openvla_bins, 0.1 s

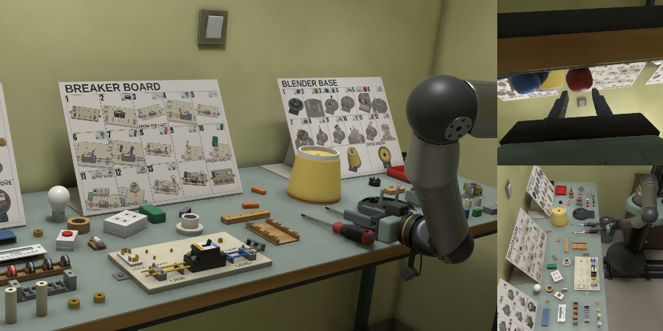R 231 101 1355, -67 -20 71, -74 12 -66, 45. Camera 500, 9 -96 -27

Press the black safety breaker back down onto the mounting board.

121 121 126 123 131 127 110
